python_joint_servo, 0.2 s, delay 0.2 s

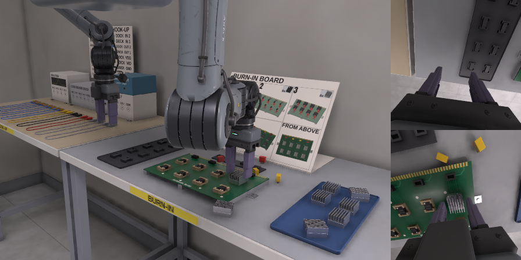R joints -13 7 -26 107 14 -93 13, 319 -128 51, 0 0 -100, 0 -100 0, 46. L joints 76 80 -122 126 -51 -27 -53, 240 371 123, 0 0 -100, 0 -100 0, 60. Torso joints 629. Base. Camera -408 -631 403, 71 65 -26, 68 -74 1
right.servo_j([-0.230, 0.124, -0.455, 1.872, 0.250, -1.616, 0.225])
right.gripper.move(0.046)
left.servo_j([1.324, 1.397, -2.137, 2.197, -0.886, -0.471, -0.929])
left.gripper.move(0.060)
torso.move(0.629)
base.move(0.000, 0.000, 0.000)

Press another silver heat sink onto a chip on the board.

right.servo_j([-0.254, 0.171, -0.484, 1.979, 0.300, -1.682, 0.319])
